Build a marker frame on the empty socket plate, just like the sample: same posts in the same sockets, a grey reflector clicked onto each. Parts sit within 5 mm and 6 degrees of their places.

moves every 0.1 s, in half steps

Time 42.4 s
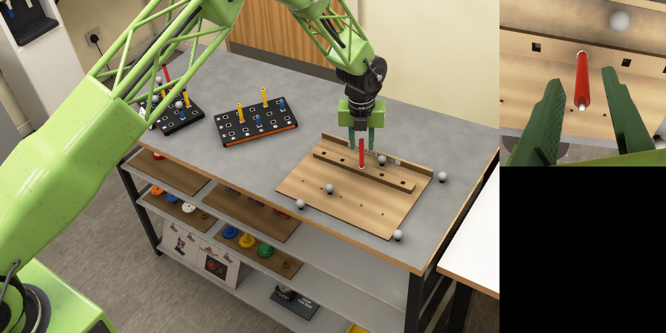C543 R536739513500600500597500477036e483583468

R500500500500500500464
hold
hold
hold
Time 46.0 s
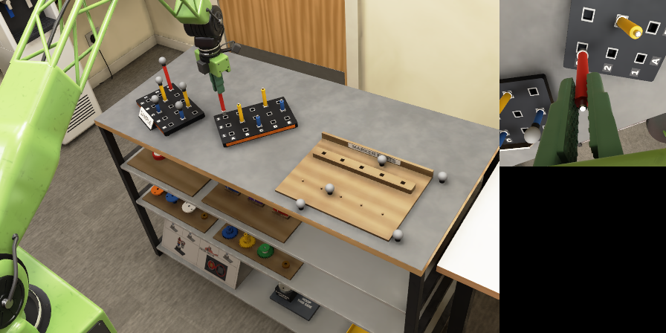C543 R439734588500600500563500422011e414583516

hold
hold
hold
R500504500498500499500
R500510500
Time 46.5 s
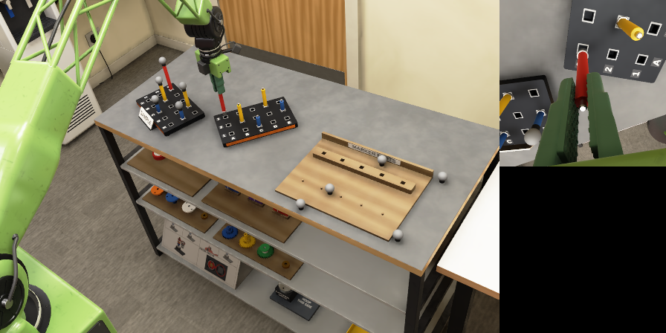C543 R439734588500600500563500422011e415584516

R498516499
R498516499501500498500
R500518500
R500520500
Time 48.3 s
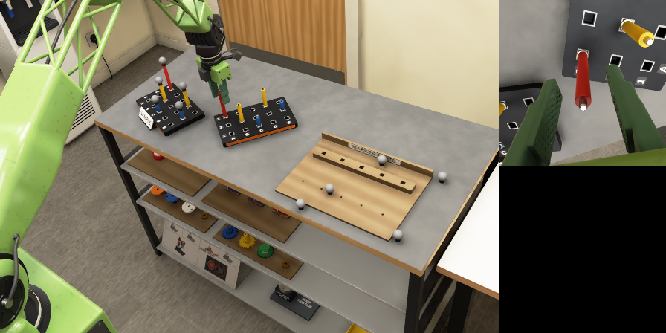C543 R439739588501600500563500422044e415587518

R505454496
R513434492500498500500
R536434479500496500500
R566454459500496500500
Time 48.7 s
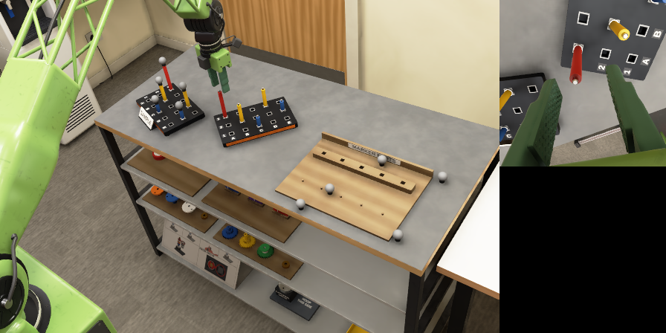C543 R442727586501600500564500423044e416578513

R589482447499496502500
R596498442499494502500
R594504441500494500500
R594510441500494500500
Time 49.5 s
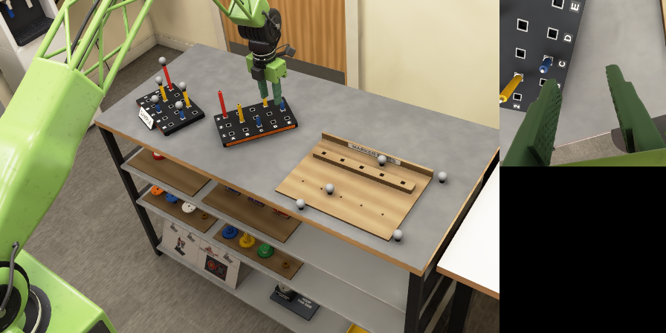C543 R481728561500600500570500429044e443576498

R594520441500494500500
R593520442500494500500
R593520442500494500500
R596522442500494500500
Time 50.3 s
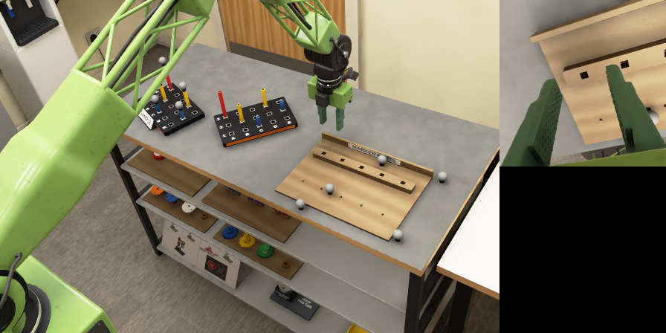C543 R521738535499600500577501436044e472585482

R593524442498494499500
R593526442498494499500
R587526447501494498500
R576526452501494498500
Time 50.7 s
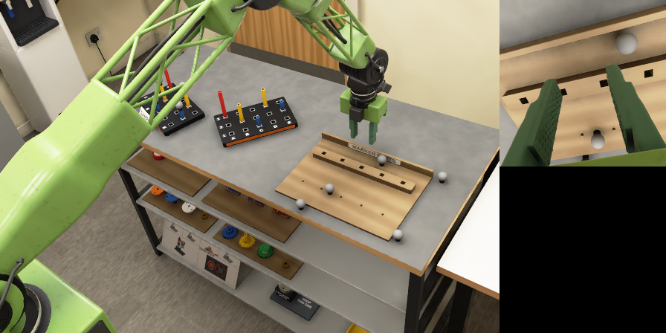C543 R541743523500600500579500439044e484592473

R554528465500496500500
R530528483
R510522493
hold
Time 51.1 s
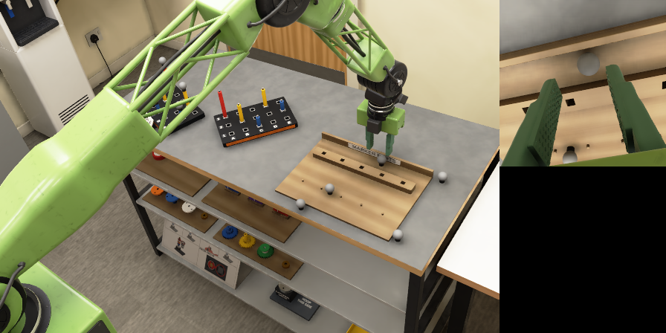C543 R548748518499600500581500441044e490598470

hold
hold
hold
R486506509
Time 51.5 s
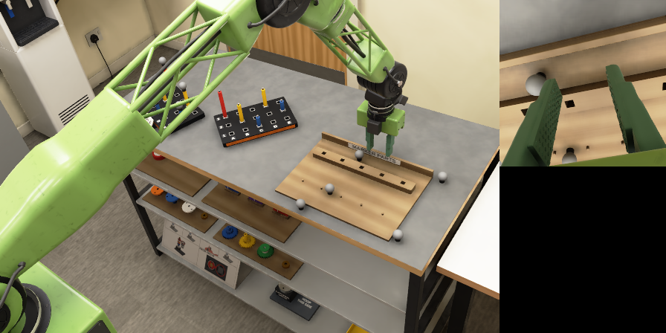C543 R548749518500600500580500441044e490598470

R470512517
R458526523
R458538523
R471540516
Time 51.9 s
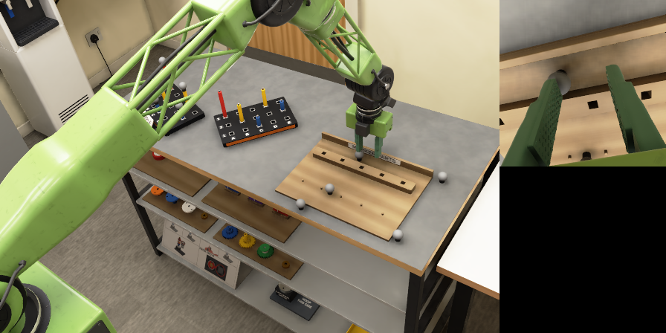C543 R541753522500600500580500441041e487600475

R488536506
R497540500
hold
hold
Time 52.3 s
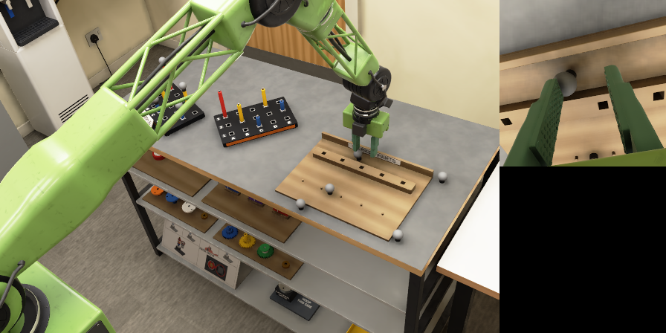C543 R539753523498600501580502441041e487600475

hold
hold
hold
hold
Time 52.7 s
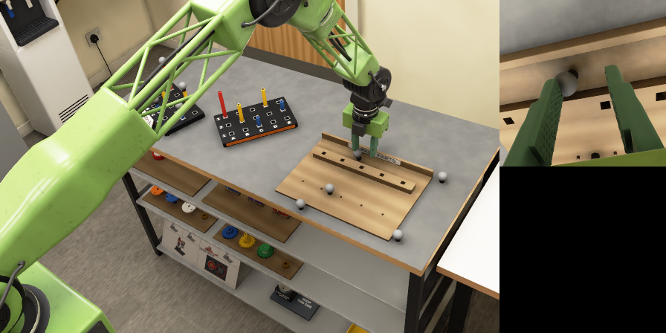C543 R539753524498600502580503441042e487600475

R501522496
R498506496
R489488502
R481472508
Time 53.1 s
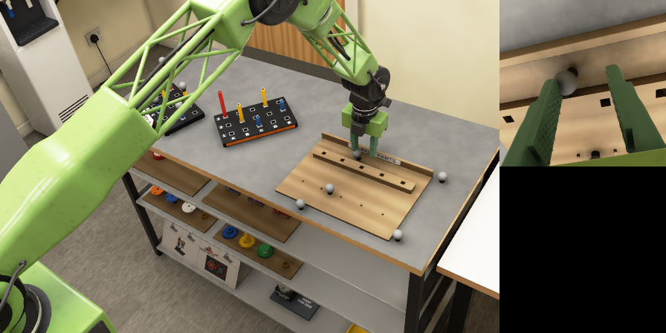C543 R538753523498600501580502441044e486599475

R482472511
R487490508
hold
hold
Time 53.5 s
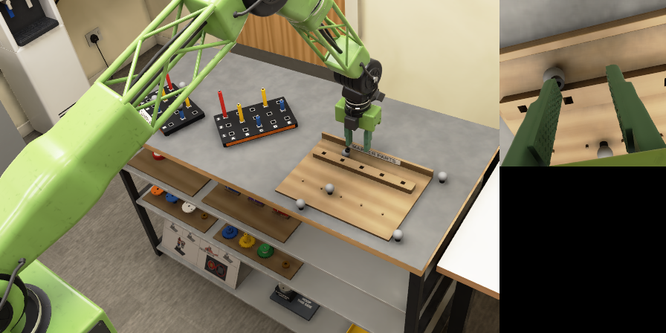C543 R535749525500600500580500441044e483595477

R498498499
hold
hold
hold
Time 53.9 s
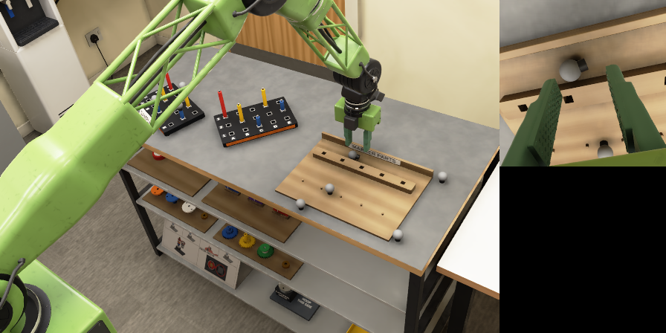C543 R535749525500600500580500441044e483595477

hold
hold
R492512504500494500500
R486524509500488500500
R487538508500486500500
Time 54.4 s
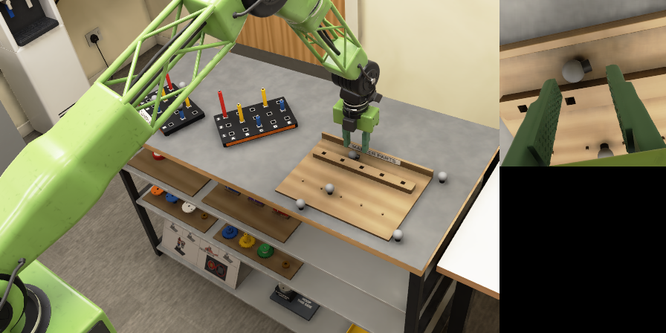C543 R533751526500600500583500444044e482597478

R492546504500488500500
R497540500
R499528502
R498514499
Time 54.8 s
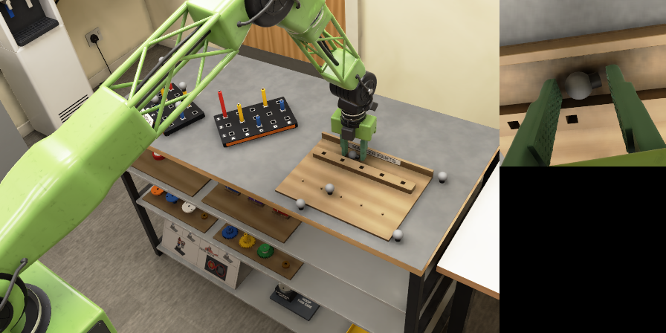C543 R532759527500600500586500449044e483603480

hold
R500500500
hold
R500500500500500500460
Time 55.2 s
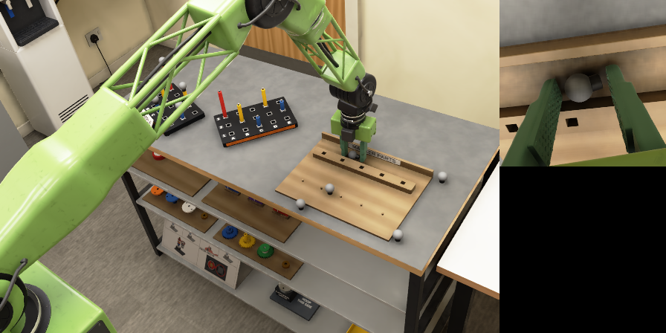C543 R532760527500600500586500449044e483603480

R500500500500500500460
R500500500500500500460
hold
R500500500
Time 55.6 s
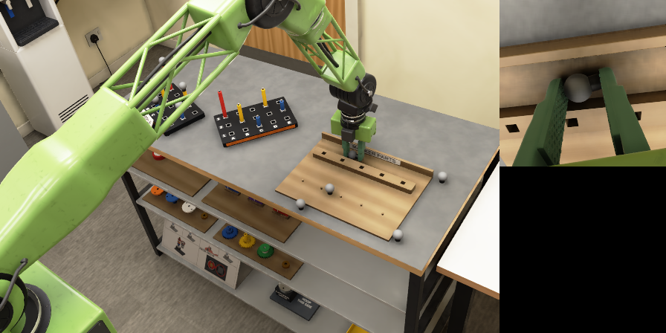C543 R532760527500600500586500449031e483603480

hold
R500498500
R500486500
R498470499
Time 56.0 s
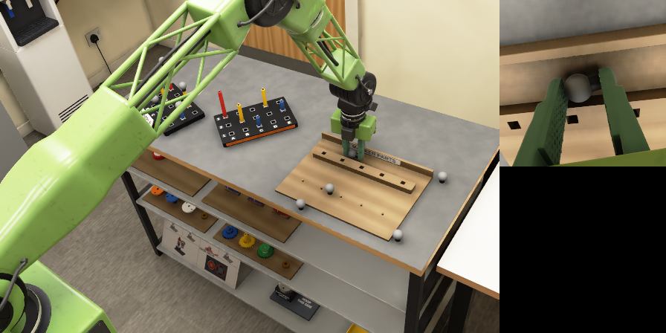C543 R532758527500600500586500449031e483602480

R489456494
R474456488
R448472476
R425494464
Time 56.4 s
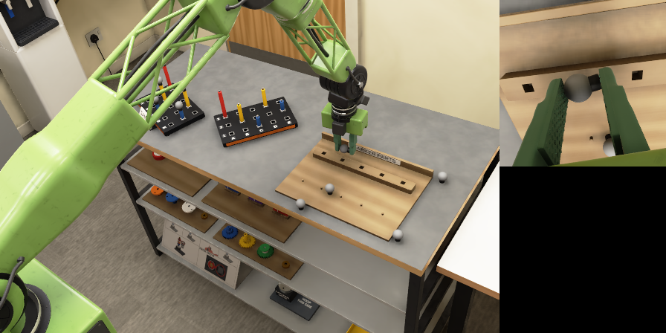C543 R524751523500600500586500449031e480593479

R417512461
R419520462
R434528471
R453532480
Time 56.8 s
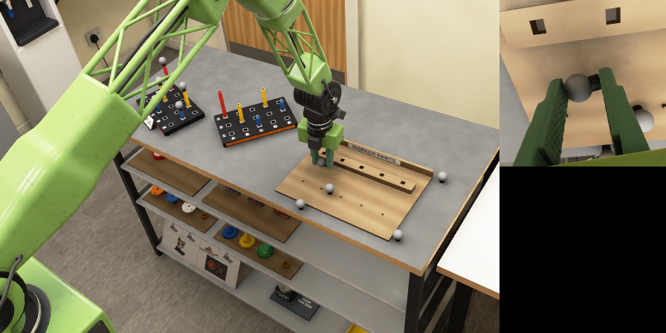C543 R509756516500600500586500449031e475588481

R476532489
R492526497
R500514500
hold
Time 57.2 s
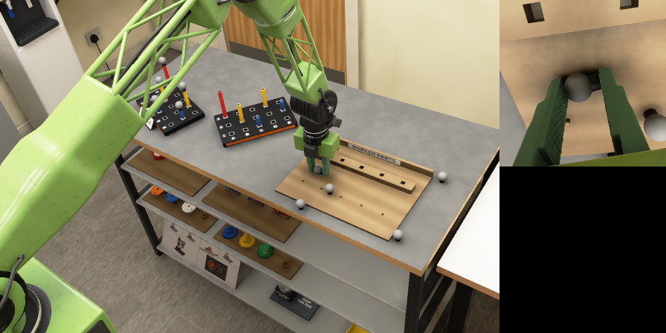C543 R507760515500600500586500449031e475591482

hold
hold
R500500500500500500512
hold
hold
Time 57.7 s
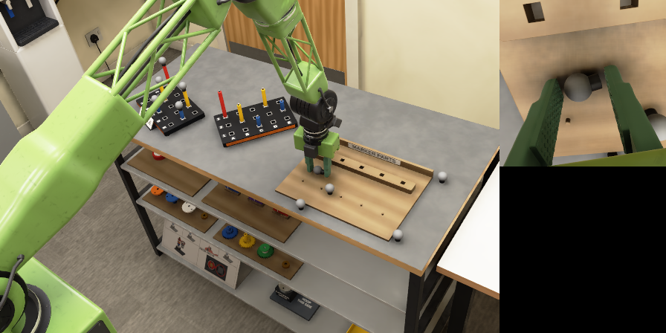C543 R507760515500600500586500449043e475591482

hold
hold
R500498500
R500494500
R500482500
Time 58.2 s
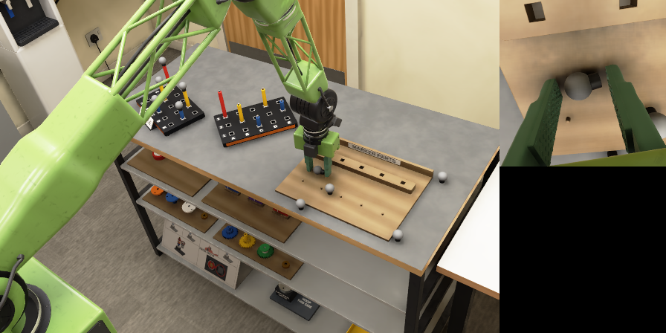C543 R507759515500600500586500449043e475590482

R501472498498498499500
R501472498496488495500
R503480500493476490500
R501488498489470484500
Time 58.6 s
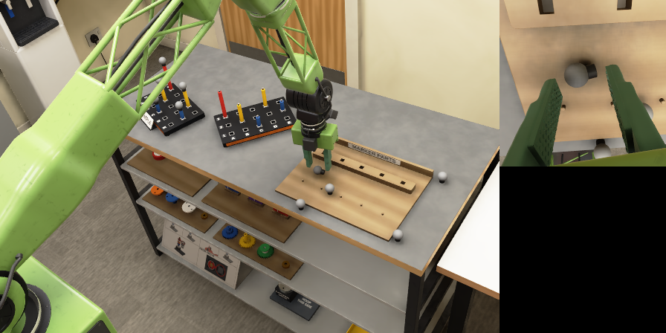C543 R507754515505600496591494459043e472586482

R500490500488470483500
R499492502486468485500
R499492502485468486500
R496494502485470486500
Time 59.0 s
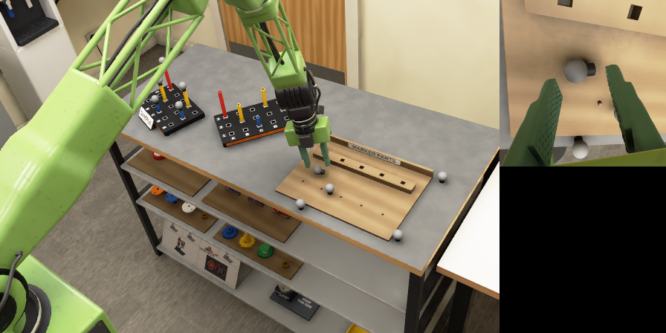C543 R507752515517598489597481482043e467585486

R496494502484470485500
R496496502482470487500
R495496504481470488500
R498496503481470488500
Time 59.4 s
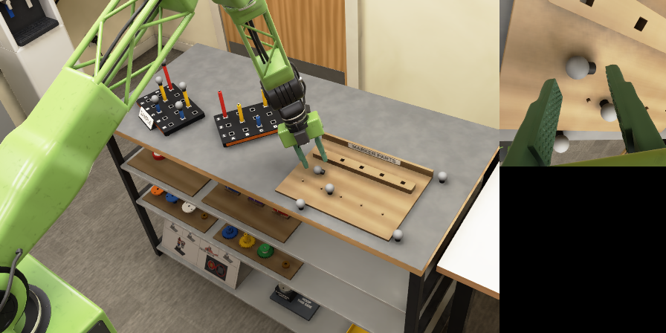C543 R506751516529594482596472507043e461585491

R496498505481470488500
R495498504478470489500
R494496501478472489500
R495496504477472490500
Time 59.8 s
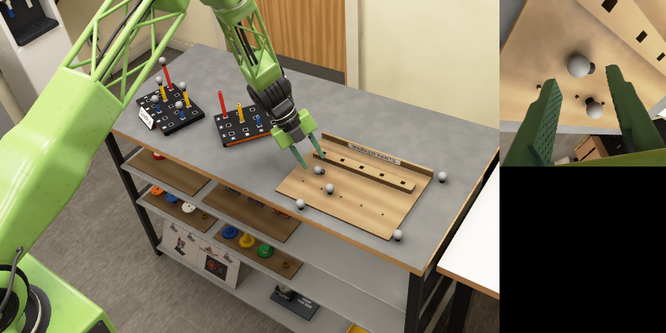C543 R505751516541588476589468532043e456587496

R495498504477474490500
R495498504474474491500
R495496504474474491500
R496496502474474491500
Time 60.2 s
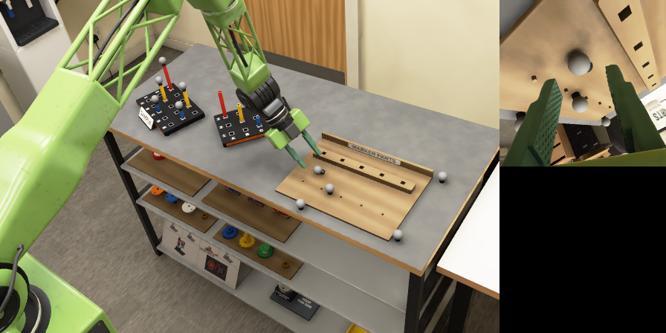C543 R504750517551580469579470554043e451591502

R494498501473474492500
R493500502472476494500
R495498504472478494500
R495500504472478494500
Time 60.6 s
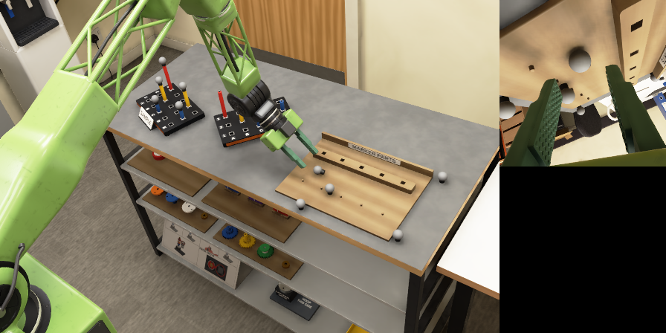C543 R503750518560571464566481572043e446595507

R496502502470478493500
R500504500469478494500
R502506501471480496500
R503508500476486495500
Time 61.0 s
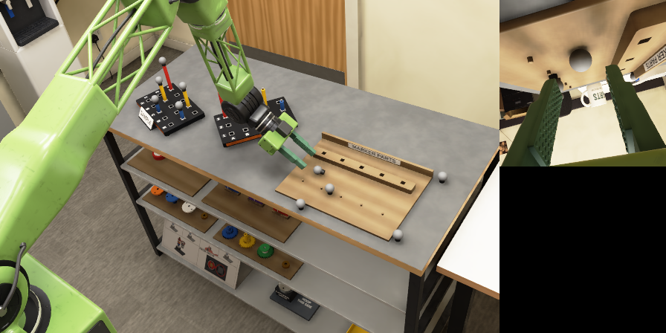C543 R503751518568561460554496584043e443602511

R504510498482490497500
R504506498491494498500
R501500498
hold
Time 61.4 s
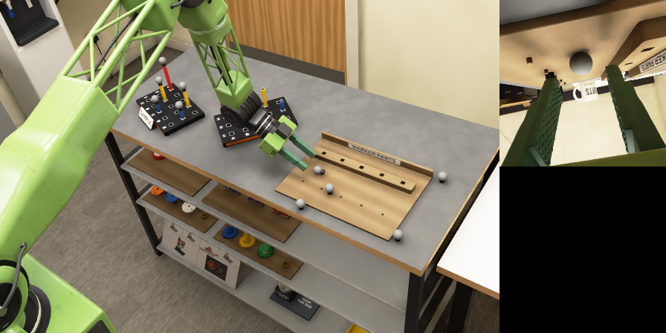C543 R503752518570558459551500586043e442605513

hold
R506508495500500500494
R514514491
R522520487
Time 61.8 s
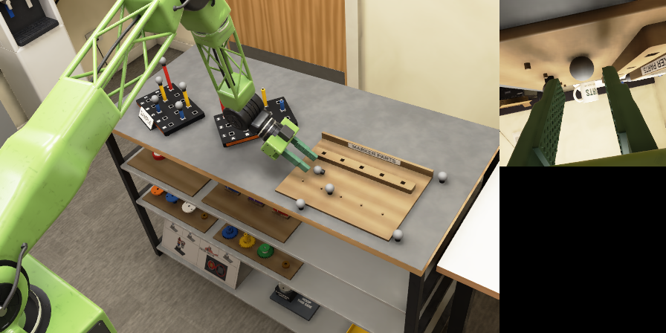C543 R505754516570558458551500586037e444607512

R522520487500498500500
R518518489
R513512492
R508504496
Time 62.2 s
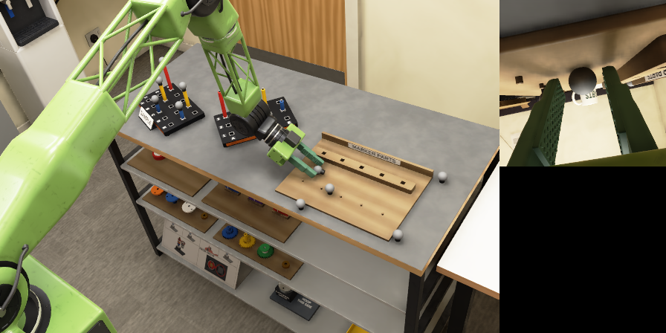C543 R509757514571558459550500587037e447610511

hold
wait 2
R500500500500500500462
hold
hold
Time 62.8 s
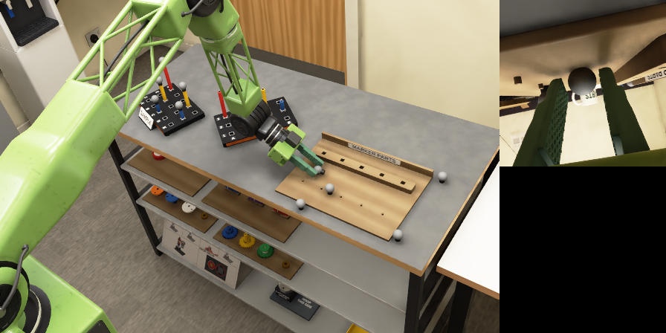C543 R509757514571558459550500587025e448610511

hold
hold
hold
R500490500
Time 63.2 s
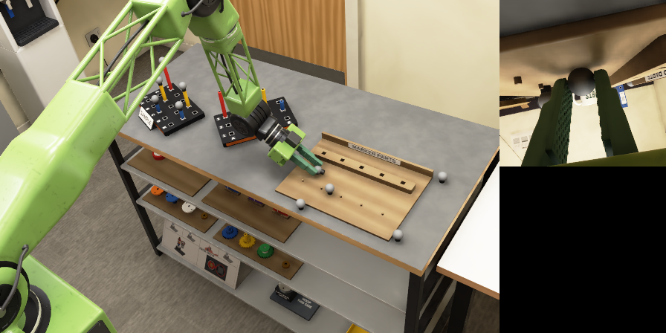C543 R509757514571558459550500587022e448610511

R500474500
R491460508505502504500
R476454525514504511500
R462456541522504517500
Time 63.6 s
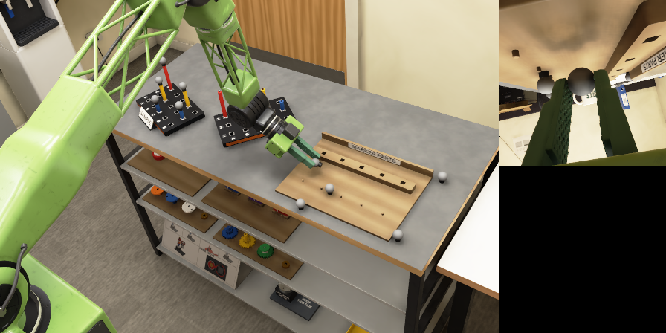C543 R507750516568562461551497586022e445601509

R448464553526506522500
R442474561528506523500
R439478565529506524500
R438476563529508524500
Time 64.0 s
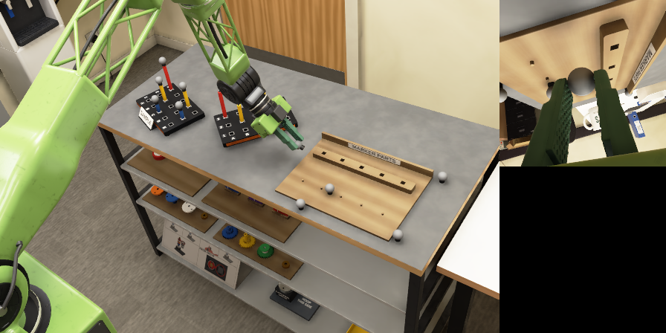C543 R495743529556578472556489582022e439587507

R438474563528508526500
R438476563528508526500
R437476565528510526500
R437476565527510528500
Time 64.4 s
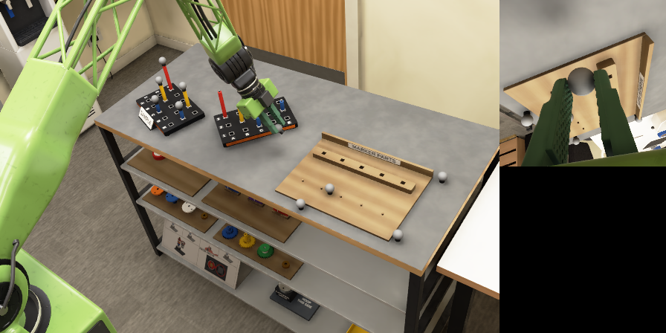C543 R482738542540591487564483575022e433577504

R437476565527508528500
R441476563527508528500
R444478558524508525500
R448480553520508523500
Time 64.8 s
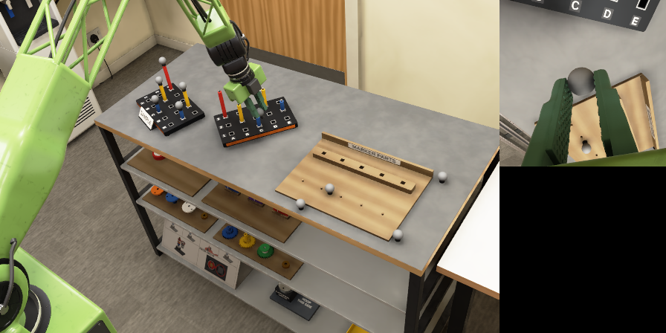C543 R470732556523597502571482568022e430571502

R451482549519508522500
R455482547516508522500
R456484545516506522500
R456484545516506519500
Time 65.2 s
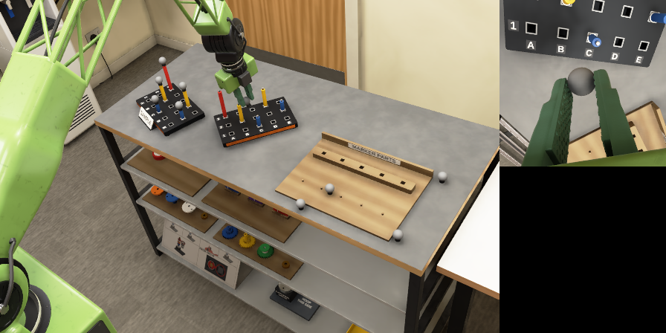C543 R460729566508599513577485561022e428568502

R458484543516506519500
R458484543516506519500
R456486545514506521500
R453486547515506524500
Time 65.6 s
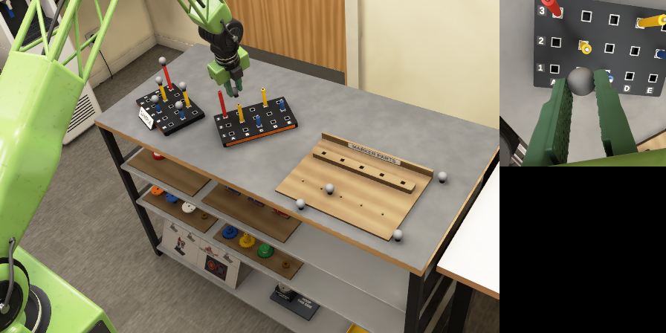C543 R451725575496597524582489556022e426567502

R451486549515508524500
R451490553516508525500
R448496553516506525500
R464510538513504520500
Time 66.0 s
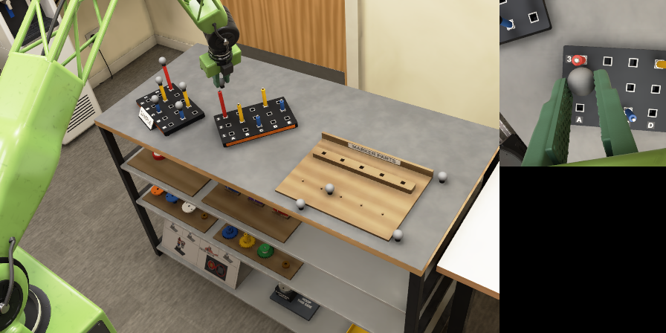C543 R440723586482592535586498551022e425570504

R482518521509504512500
R494514508
hold
hold
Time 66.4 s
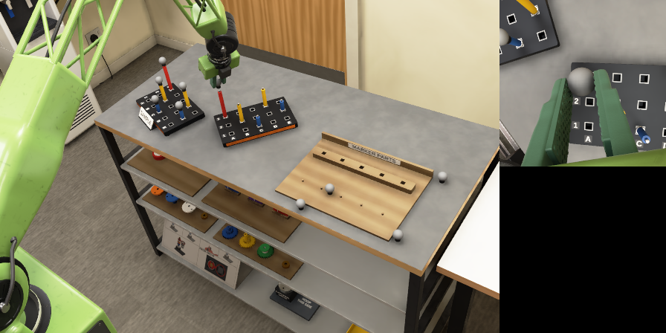C543 R438725589478589539587500549022e426573505

hold
R500508500502500501500
R498512499502500504500
R500514500
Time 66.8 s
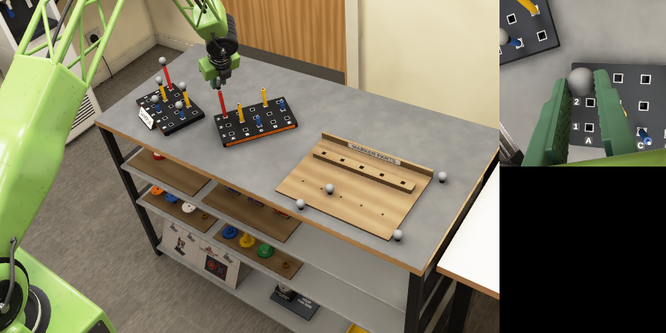C543 R438727589477589540587501549022e427574506

R500514500
R500516500
R500518500
R499518502
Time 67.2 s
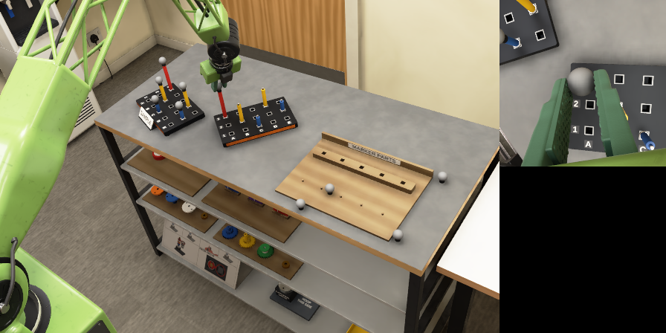C543 R438729589476589540587501549022e427576506

R498522503
R498522503
hold
R498514499
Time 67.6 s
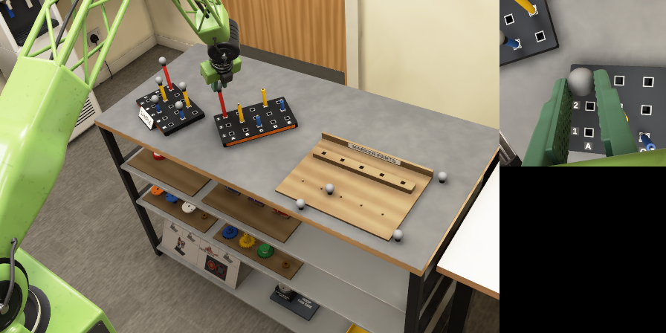C543 R438729589476588541587501549022e428576507

R500506497
R500500497
R500494497
R500492497
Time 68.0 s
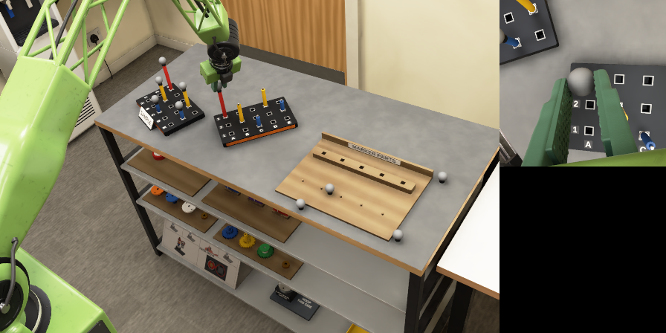C543 R438729589477589540587501549022e427575506

hold
R500498500
hold
R500500500
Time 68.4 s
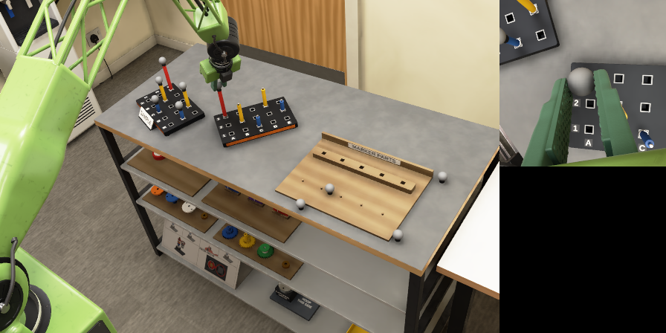C543 R438728589477589540587501549022e427575506

R500506500
R500512500
R498510499
hold
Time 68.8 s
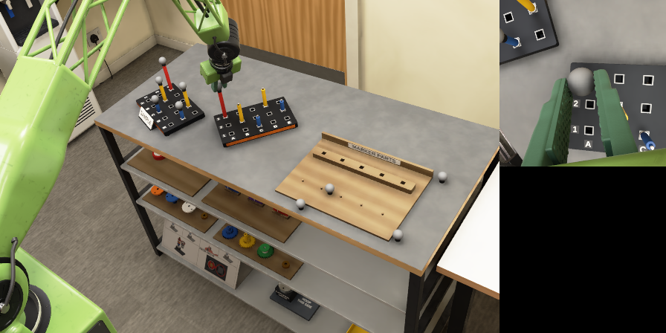C543 R438729589477589540587501549022e427576506

hold
hold
R500504500500500500521
hold
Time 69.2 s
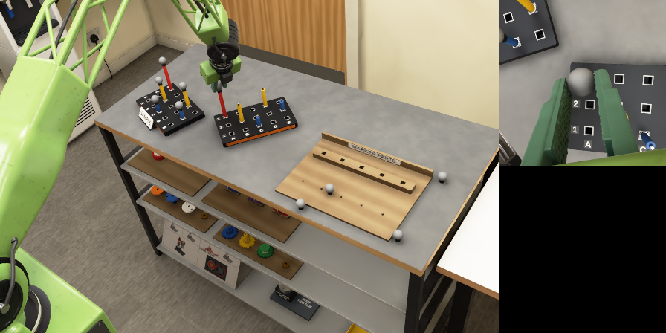C543 R438729589477588540587500549027e427576506

hold
hold
hold
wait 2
R500498500
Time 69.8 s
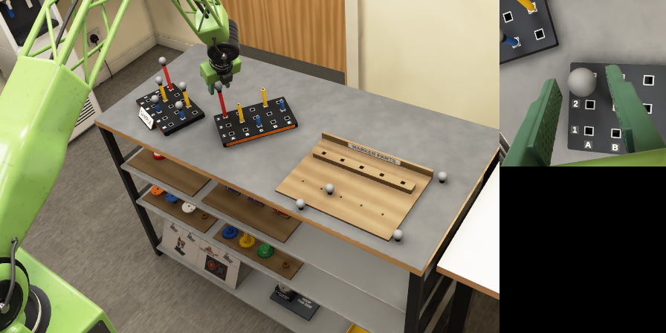C543 R438729589477589540587500549043e427576507

R500490500
R500476500
R510468487497500500500
R528470466494502498500
